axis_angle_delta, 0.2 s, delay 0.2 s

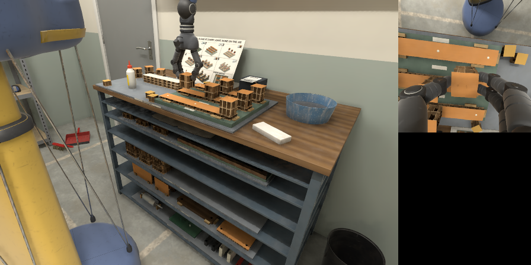R 487 -401 1028, 0 1 -100, 33 94 1, 51, tips 0 -37 177, 15 37 178, -15 36 178. Base. Camera -487 -734 1267, 85 24 -46, 28 -96 1

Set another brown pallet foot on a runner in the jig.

position: -8.8 -6.0 -0.7; rotation: 0.02 0.19 -0.98 3.2; gripper: 3.6; thumb: 0.0 1.4 -0.3; index: 0.0 -1.1 -0.2; middle: 0.0 -1.1 -0.2
base: 0.0 0.0 0.0
